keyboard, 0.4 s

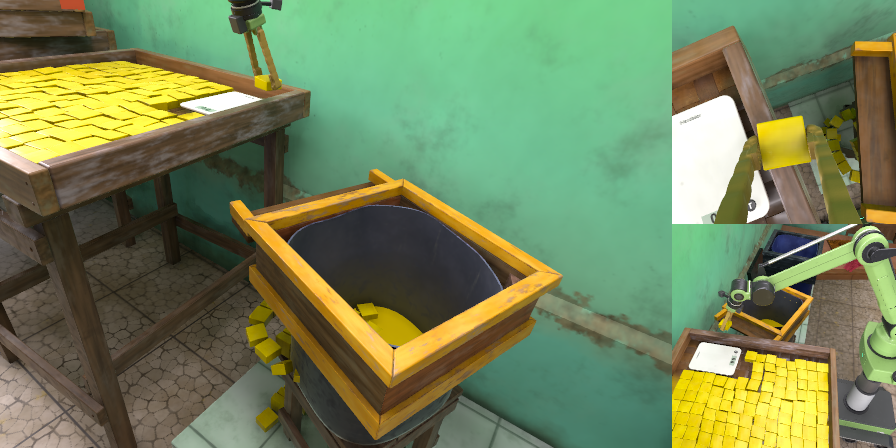R -154 246 1071, 23 94 25, 74 0 -68, 51. Camera 1258, 5 52 85, 100 -9 0

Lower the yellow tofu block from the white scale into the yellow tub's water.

> d82 s74 e12 x4
